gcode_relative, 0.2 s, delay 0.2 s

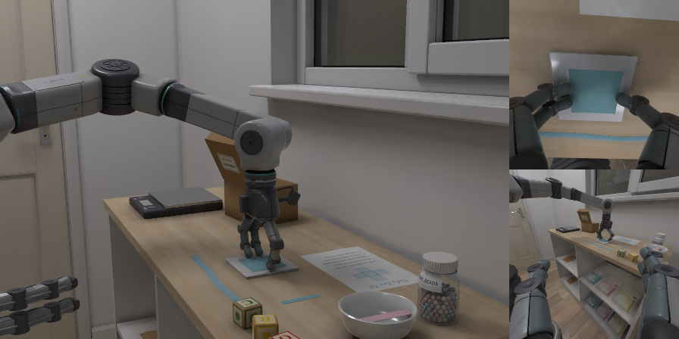R 483 -48 152, 0 100 -7, 100 0 7, 126, tips 0 -75 146, 12 74 147, -12 74 147. L 569 495 11, 1 0 -100, 71 -71 1, 57, tips 0 38 133, 12 -37 134, -12 -37 134. Camera 934 -486 388, -35 92 -19, 93 36 -1

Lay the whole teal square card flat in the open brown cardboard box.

T2 G91 G1 X0.3 Y0.2 Z2.8 A0.0 B0.0 C0.0 S42.1
T2 M100 (thumb) 0.0 2.9 1.6
T2 M100 (index) 0.0 -2.3 0.5
T2 M100 (middle) 0.0 -2.3 0.5
